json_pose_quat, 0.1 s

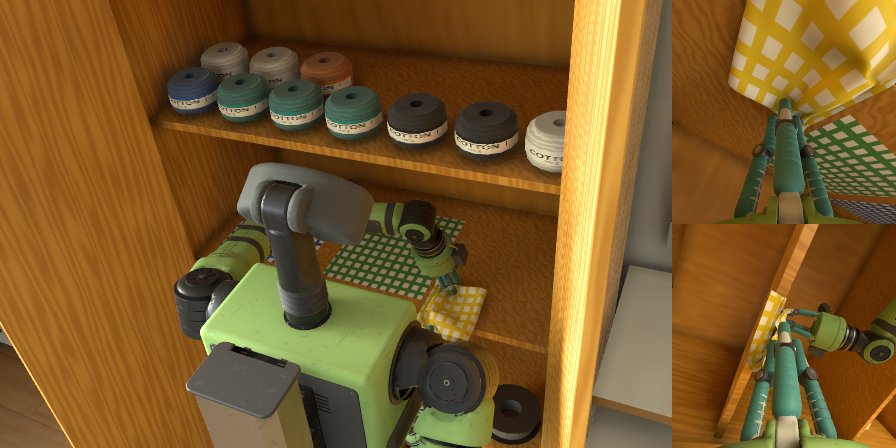R 362 -46 11, 94 34 0, -30 81 50, 20. L 511 -33 18, 31 -14 -94, -85 40 -34, 18. Camera -535 -449 1073, 67 43 -61, 45 -88 -13
{"right": {"position": [0.362, -0.046, 0.011], "rotation": [0.642, 0.063, 0.703, 0.299], "gripper": 0.020}, "left": {"position": [0.511, -0.033, 0.018], "rotation": [0.094, -0.528, 0.832, -0.144], "gripper": 0.018}}

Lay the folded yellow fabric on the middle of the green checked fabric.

{"right": {"position": [0.363, -0.047, 0.019], "rotation": [0.638, 0.058, 0.708, 0.299]}, "left": {"position": [0.511, -0.033, 0.017]}}
